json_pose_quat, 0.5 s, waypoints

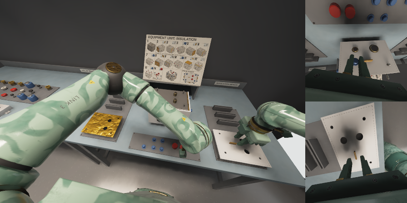R 413 -364 88, 0 -1 -100, -100 -1 0, 26. L 418 -58 136, 66 11 -75, 12 96 24, 15. Base. Camera 128 14 574, 69 12 -71, 18 -98 0
{"right": {"position": [0.413, -0.364, 0.088], "rotation": [0.001, 0.710, -0.704, 0.003], "gripper": 0.026}, "left": {"position": [0.418, -0.058, 0.136], "rotation": [0.343, 0.097, 0.930, 0.094], "gripper": 0.015}, "base": [0.000, 0.000, 0.000]}

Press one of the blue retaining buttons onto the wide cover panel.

{"left": {"position": [0.427, -0.082, 0.146], "rotation": [0.383, -0.003, 0.924, 0.004], "gripper": 0.000}}
